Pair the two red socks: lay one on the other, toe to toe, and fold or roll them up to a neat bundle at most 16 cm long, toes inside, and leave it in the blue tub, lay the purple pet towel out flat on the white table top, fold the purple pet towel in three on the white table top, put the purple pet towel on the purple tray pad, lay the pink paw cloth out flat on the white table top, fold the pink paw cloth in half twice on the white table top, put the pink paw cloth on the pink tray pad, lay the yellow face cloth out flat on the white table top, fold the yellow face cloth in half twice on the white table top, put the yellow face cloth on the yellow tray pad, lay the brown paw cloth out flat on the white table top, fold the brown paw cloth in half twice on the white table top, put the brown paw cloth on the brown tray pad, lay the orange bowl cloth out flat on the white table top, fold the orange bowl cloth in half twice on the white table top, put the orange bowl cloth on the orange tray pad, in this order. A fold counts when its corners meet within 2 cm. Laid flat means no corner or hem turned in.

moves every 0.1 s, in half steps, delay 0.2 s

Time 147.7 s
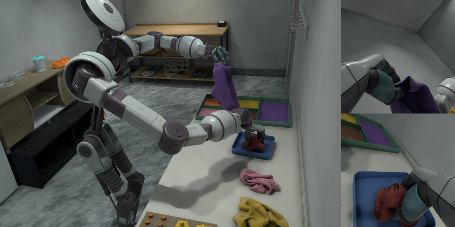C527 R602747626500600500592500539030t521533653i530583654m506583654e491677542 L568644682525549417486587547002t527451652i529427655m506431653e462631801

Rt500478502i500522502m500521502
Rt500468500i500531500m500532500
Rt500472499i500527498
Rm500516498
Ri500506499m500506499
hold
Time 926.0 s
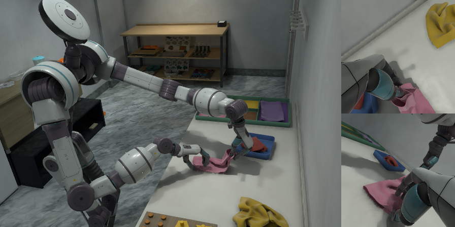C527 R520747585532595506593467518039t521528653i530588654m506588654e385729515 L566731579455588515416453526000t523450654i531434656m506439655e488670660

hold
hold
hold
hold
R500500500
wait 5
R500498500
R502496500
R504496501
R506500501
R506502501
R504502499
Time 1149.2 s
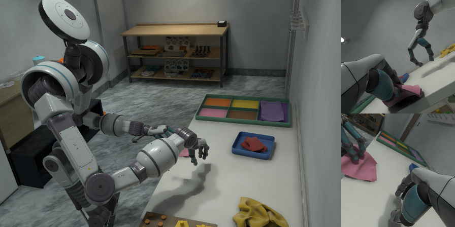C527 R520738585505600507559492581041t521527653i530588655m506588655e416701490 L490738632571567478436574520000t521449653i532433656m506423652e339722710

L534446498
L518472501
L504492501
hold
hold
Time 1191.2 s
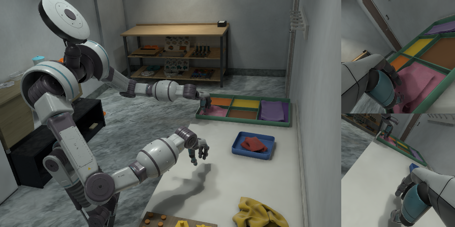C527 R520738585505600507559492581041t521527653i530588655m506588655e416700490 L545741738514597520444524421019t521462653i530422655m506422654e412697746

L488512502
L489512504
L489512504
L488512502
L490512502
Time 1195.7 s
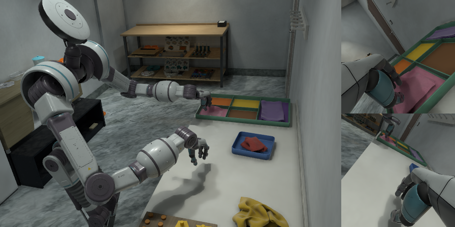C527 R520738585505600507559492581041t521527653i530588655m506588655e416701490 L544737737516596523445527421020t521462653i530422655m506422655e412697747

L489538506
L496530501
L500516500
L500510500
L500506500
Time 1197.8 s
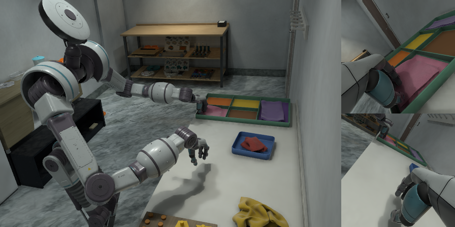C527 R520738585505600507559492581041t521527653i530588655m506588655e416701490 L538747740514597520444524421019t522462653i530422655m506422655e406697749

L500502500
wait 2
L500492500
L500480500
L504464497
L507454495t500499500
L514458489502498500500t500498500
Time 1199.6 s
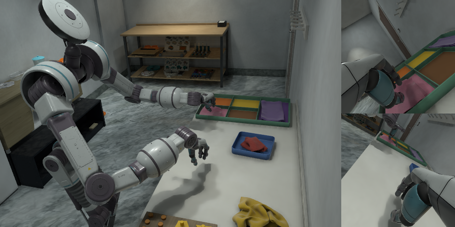C527 R520738585505600507559492581041t521527653i530588655m506588655e416700490 L554734726523588541456547423020t521462653i530422655m506422655e425704733

L503500495502500498500e506498501
hold
hold
R504494489502506500500 L501494496498506500500t500501500i500499500m500499500
R508490476502514498500t500499500i500501500m500501500 L500492490498512502500m500498500
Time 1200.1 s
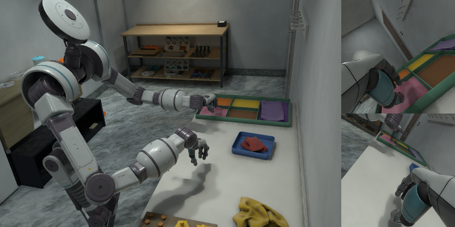C527 R520738585505600507559492581041t521527653i530588655m506588655e416701490 L556734725524587544458550424020t521462653i530422655m506422655e427705732

R512486461502520498500 L497488482496518503500t500502500i500498500
R512484455502526498500i500502500m500502500 L496484476496524503500i500499500
R517482448504530497500t500499500 L495480472494528503500t500502500i500498500m500498500
R519480446503534495500t500498500i500502500m500502500 L495482470495528505500i500499500m500499500
R519484444501534496500 L496484466493530505500t500503500i500497500m500497500
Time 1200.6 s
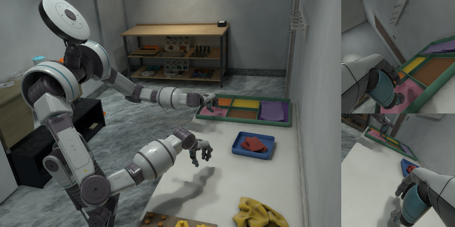C527 R524734575508599508573489567043t521526653i530590655m506590655e411701487 L556731719530588537444547432024t521464653i530420655m506420655e423701738

R517488446502534498500 L496486464493530505500t500501500i500499500m500499500e484470537
R519490448502530498500i500501500 L493486461495532505500t500503500i500497500m500497500
R520494450500528498500m500501500 L491486459497532505500t501501500i500499500m500499500
R520496450498526498500 L488488457497534507500t501503500i500497500m500497500
R521494448498524500500t500499501i500501500 L490490455497534507500t500501500i500499500m500499500
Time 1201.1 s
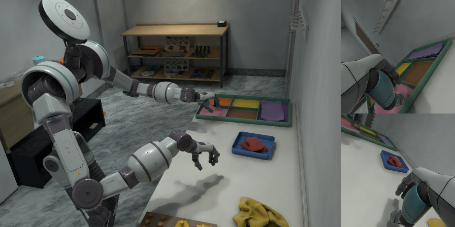C527 R529731561512599507589486544046t521525653i530591655m506591655e406702484 L554727709534591525425542448030t521467653i530417655m506417655e419695746

R519496448498522500500 L490490453497534507500t500502500i500498500m500498500
R520496450500524498500t500499500m500501500 L489490449495534509500
R520496452500524498500 L489488449495534509500t500503500i500498500m500498500e501462528
R520496454498524500500 L489490447497534507500t500501500i500499500m500499500
R522496453498522500500t500499500i500501500 L490490443497534507500t500502500i500498500m500498500
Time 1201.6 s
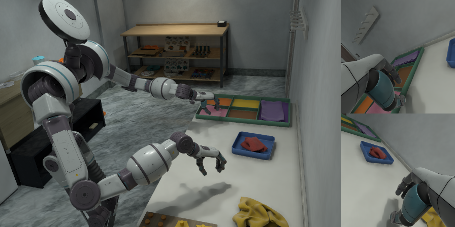C527 R534730548514599504596486523049t521524653i530592655m506593655e404703484 L551724696533594513410535473035t521470653i530415655m506414655e418687753

R522498453498522500500m500501500 L487492439497534507500t500501500i500499500m500499500
R522498451498524500500 L487492437495534507500t500503500i500497500m500497500
R520498454500524498500t500499500i500501500 L487492437495534507500t500501500i500499500m500499500e517470513
R519500460500522498500 L489494439497532507500t500503500i500498500m500498500
R518502464498520500500 L490496443497530507500t500501500
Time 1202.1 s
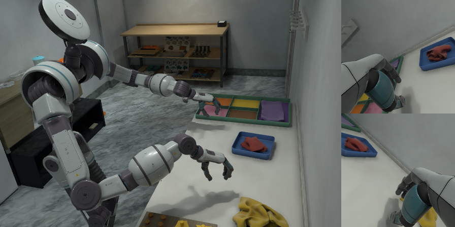C527 R540729536513599501599487504050t521523653i530593655m506594655e405703485 L548723681530595503405530498040t521472653i530412655m506412655e419682756

R517498471498516500500 L493496450497524507500t500502500i500498500m500498500
R512498478500512500500 L496496464497518505500
L497500482498510502500
R501500496498502498500 L497500494
hold
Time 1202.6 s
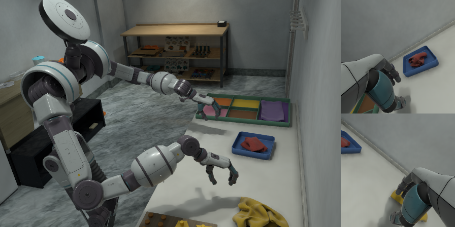C527 R544729528513599499599487490051t521522653i530594655m506594655e407704487 L546722668525597496405526519044t521474653i530410655m506410655e424678756

hold
R493498493e492492487 L501500484500502502500
R485496484500498500500 L502500463500504502500
R477492474502494498500 L502500441501506504500
R472490468502492498500 L501502425501508504500
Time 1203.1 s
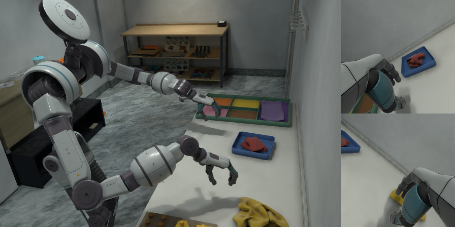C527 R543728527514599498598486490051t521522653i530594655m506594655e406704486 L546722666525597495405525520044t521474653i530410655m506409655e425678756

R469484465501492496500 L505498414501508504500
R467486461500492498500 L506500410503510506500
R465488461500492498500 L508502407503510506500e554530440
R467486463502492498500 L508500405501510506500t500501500i500499500
R467488465502492498500 L508502405501510506500
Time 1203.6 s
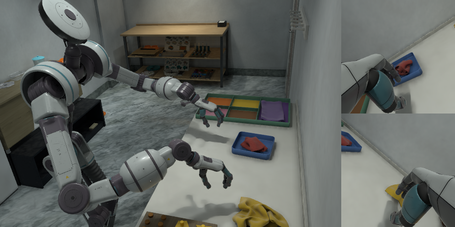C527 R534725517517599499599483497051t521522653i530594655m506594655e395699475 L547722643520598495406520528044t521474653i530410655m506409655e437689741

R469488465499492496500 L508502405501510506500
R470490467499492496500 L510502407501510504500
R470492467502492498500 L512502408501510504500
R472490470502492498500 L512504408503510504500
R471492473501492496500 L512502408503508504500e546508425
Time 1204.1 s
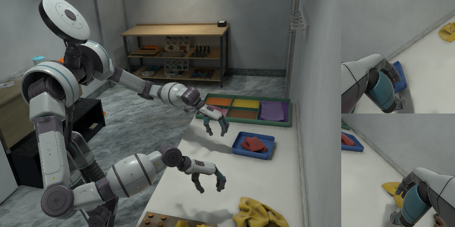C527 R527722510520598500598480504051t521522653i530594655m506594655e386695468 L549722620515599494408516536045t521475653i530409655m506409655e448694726

R470492471501492496500 L512504407501506504500
R470492471501494496500 L514502406501506504500
R471494473501494496500 L514508406503506504500
R471494473503492493500 L516508408502504502500
R471492473503492493500 L518510407500504502500e533498419
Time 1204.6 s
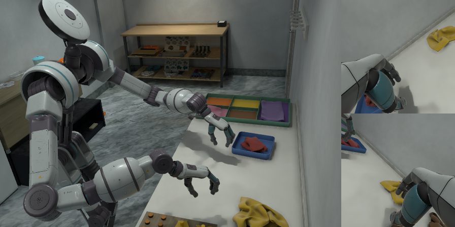C527 R519720501524597502597476511051t521522653i530594655m506594655e373687459 L553724593510599496410511543045t521475653i530409655m506409655e461698701

R471494475501494496500 L518512407500506502500
R473492474501494496500 L519512409500506502500
R474494476501494496500 L519514409503506504500
R476496478501494496500 L521512409
R476496480501492496500 L523512409500504502500
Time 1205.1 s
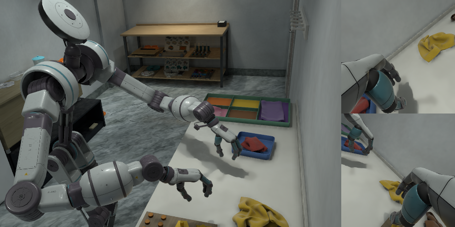C527 R512718495528596505595472516051t521522653i530594655m506594655e364680454 L557727572507600497412508547045t521475653i530409655m506409655e468697683

R476496480501492496500 L521516411500506502500
R479492483503494493500 L523516413500506502500e522478417
R481494487503494495500 L523516411500504502500
R484498489501494496500 L523518411502504502500
R488496488501494496500 L523520411
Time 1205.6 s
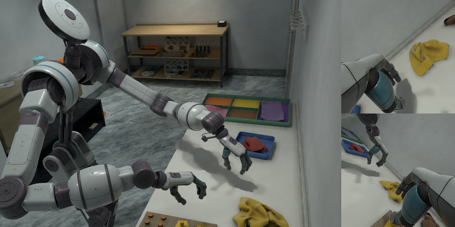C527 R506716490533594508592467522051t521522653i530594655m506594655e355669448 L564731546503600498414503551045t521475653i530409655m506409655e475691655

R488498490501494496500 L526524414500500502500
R488494492502494498500 L523528421e506458410
R489496494502496498500 L522524429500500500500e513444421
R493498495502496498500 L521522444e513444437
R496500499 L515518459500500500500e509454450
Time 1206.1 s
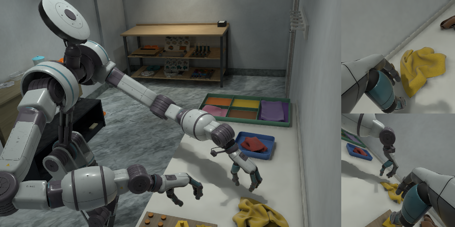C527 R503715488535593510590464526051t521522653i530594655m506594655e352662446 L569737524500600500415500552045t521475653i530409655m506409655e478680630

L509510480
L505502495
hold
hold
L500512498e504494501
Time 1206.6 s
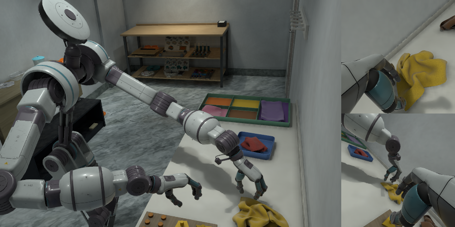C527 R502715488535593511589463527051t521522653i530594655m506594655e351660445 L572740518500600500415500552045t521475653i530409655m506409655e479674622

L499524496e506488497
L502532498e505486495
L504528497e503486491
L502526500
L500524500e498494490
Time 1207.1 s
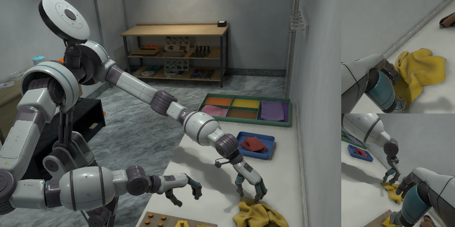C527 R502715488535593511589463527051t521522653i530594655m506594655e351660445 L572745518500600500415500552045t521475653i530409655m506409655e480671621

L500522500
L502514498e501492492
L502514498
L500512500m500499500e504492497
Lt501500500
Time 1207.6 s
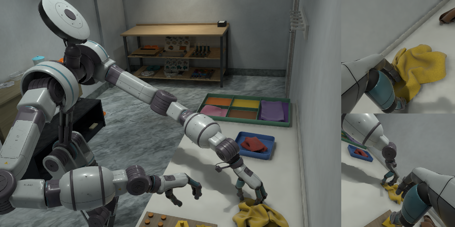C527 R502715488536593511589463527051t521522653i530594655m506594655e351660445 L572749517500600500415500552045t521475653i530409655m506410654e479670619

Lt501498500i500502500m500501500
Lt501495500i500503500
Lt501486498i500508499m500504500
Lt502478495i500513497m500507498
Lt502476494i500516496m500509498
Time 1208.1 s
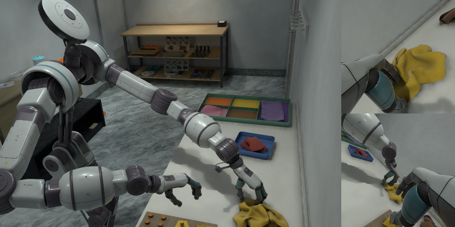C527 R502715488535593511589463527051t521522653i530594655m506594655e351660445 L572749517500600500415501552040t521471653i530411654m506411654e480669619

Lt502480494i500515496m500509498
Lt501486496i500511498m500507499
Li500509498m501506499
Lt501490497i500510498m501506499
Lt501488496i500512497m500507499
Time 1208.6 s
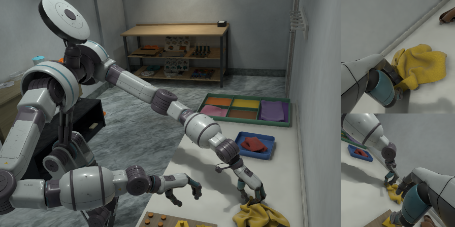C527 R502715488536593511589463527051t521522653i530594655m506594655e351660445 L572750517500600500415500552006t524449648i530425652m506421652e480669619

Lt501487496i499513497m500507499
Lt501485494i499514495m500508498
Lt501483494i499516495m501508498
Lm501508497
Lt501482493i500517494m500508497
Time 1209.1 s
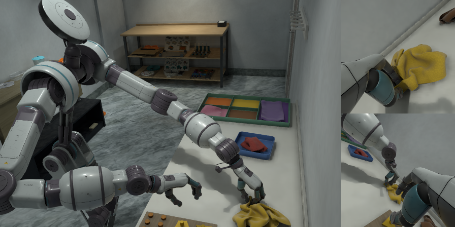C527 R502715488536593511589463527051t521522653i530594655m506594655e351660445 L572750517500600500415500552003t524449649i529426653m506425653e480669619

Lt501481493m500509497
Li500518494
Lt501481492
Lt501480492m501509497
L500510500i499519493
hold
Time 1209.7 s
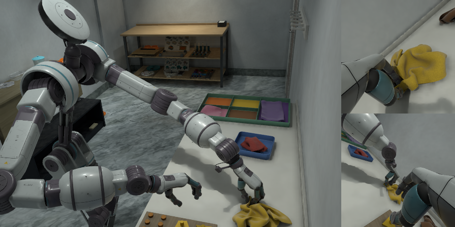C527 R502715488536593511589463527051t521522653i530594655m506594655e351660445 L572750517500600500415501552003t524449650i530426654m506426654e480669619

Lt501479491m500509496
hold
Li500519493
Lm501509496
L500504502t501478491
L498500500e505492505
L498492500
L500482500i498520492m500510496e512482510
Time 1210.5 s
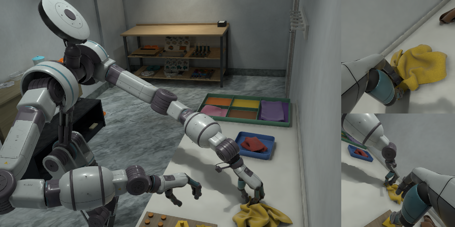C527 R502715488536593511589463527051t521522653i530594655m506594655e351660445 L572749517500600500415500552003t524450650i531426654m506427654e481668619

L500474502e516474511
L500468500e519468513
L498468498t502477491
L500474500
L500484500i500521492
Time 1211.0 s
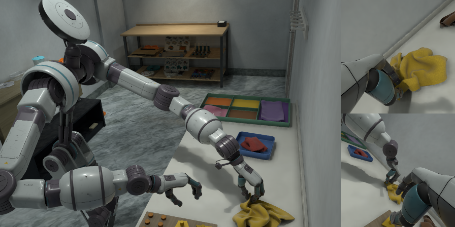C527 R502715488536593511589463527051t521522653i530594655m506594655e351660445 L572743517500600500415500552002t523450651i529426654m505428654e485662623

Lt502477490m501510496
hold
L500502500
Li500522492
L500500500
R498502502500500498500 L497490507500500498500t502476490m501511495
R499502504501498496500 L495476515497500494500i499522491
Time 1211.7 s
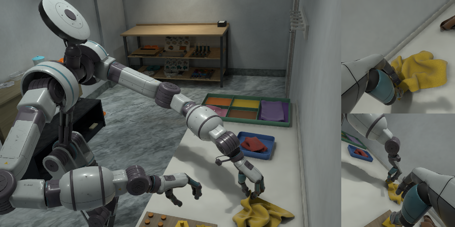C527 R502715488536593511589463527051t521522653i530594655m506594655e351660445 L572741517500600500415500552002t524449651i530426655m505428655e485661623

R498500511501498494500 L492460526495498493500
R497500515503500493500 L492448534494500491500e526488581
R497502519503500491500 L491440540492500489500
R495504519502500489500 L488436545492500489500
R496502521502500489500 L486434545492500489500e516484591
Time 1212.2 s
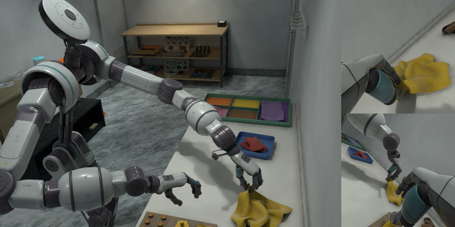C527 R502715490540591512587458527051t521522653i530594655m506594655e349661445 L571731523507600497415508552002t524449651i529426655m506428655e491659641

R496502523504500489500 L486430545492500487500
R494504525504502489500t500499500m500501500 L486432547492500487500
R493504528502502489500 L484438549492502489500
R491502530502502489500i500501500 L487436551492502491500e503480577
R492500534504502489500 L487434551494502491500
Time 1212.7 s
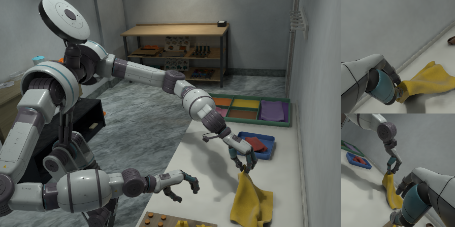C527 R501715495548587515583450525051t521522653i530594655m506594655e346667448 L568715533518598490416521550002t523449651i529426655m506428655e493657660

R488504537504502489500t501499500 L487434551494502489500
R487508539504502487500 L485440551494502491500
R489504543504502487500i500501500m500501500 L487438555492502491500e494484572
R490506544502504487500 L487438555492502489500
R488506545502504487500t500499500 L486442557492502489500
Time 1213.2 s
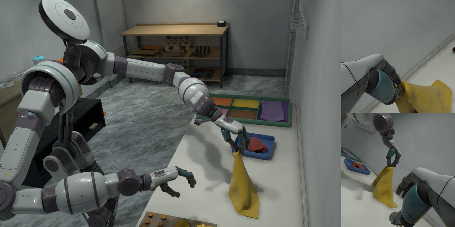C527 R499716505558580517577440522053t521521653i530595655m506595655e338685459 L564696548528594482420533550002t524449651i529426655m506428655e493652684

R487506543502504489500 L484442558494502489500e486484569
R489502543504502487500i500501500 L482440558494502489500
R489504541504502487500 L479444556492502491500
R488508539504502487500t500499500m500501500 L480450560492502491500
R491506540504500487500 L478450563492502489500e472486574
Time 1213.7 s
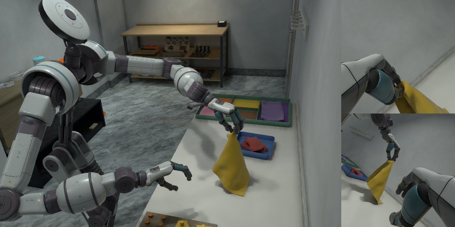C527 R496716517567572517570431518055t522520653i530596655m506596655e332701474 L560680562538589476425545549002t524449651i529426655m506428655e488649702

R491506540504500487500t500498500i500501500m500502500 L477452565492504487500
R490506538503500485500t500499500m500500499 L475454565492506489500
R492508538504500487500t500498500i500502500m500501500 L475460563492504489500
R494504534502500487500t500499500i500501500 L476462559492504489500
R495506527502500489500i500501500m500502500 L480474548495504493500
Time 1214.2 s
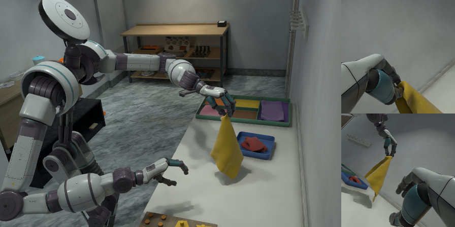C527 R494717526574564519563423515058t521519653i530597655m506597655e328709484 L554668577545584469431555548002t524449651i529425655m506428655e481647718

R495506519503500491500 L486478537495502495500e475488541
R498504511 L493488519497502496500
R499502504
L502500500
hold
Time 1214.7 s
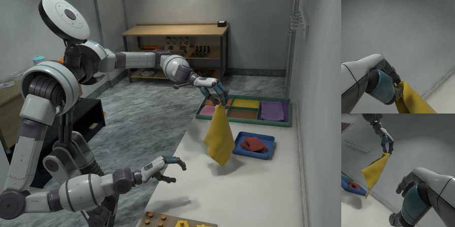C527 R493718533579557520556418514060t521518653i530598655m506599654e325713491 L550660589550579463437562547002t524448651i529425655m506428655e473645731

hold
hold
hold
hold
hold
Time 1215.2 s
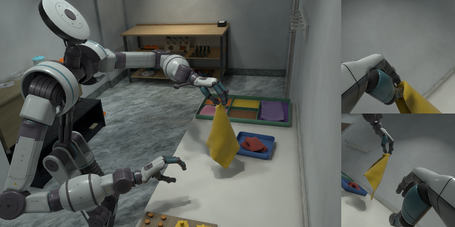C527 R493718533579558520556418514060t521518653i530598655m506599654e325713491 L550660588550579464437562547002t524448651i529425655m506428655e473645731

hold
hold
hold
hold
hold
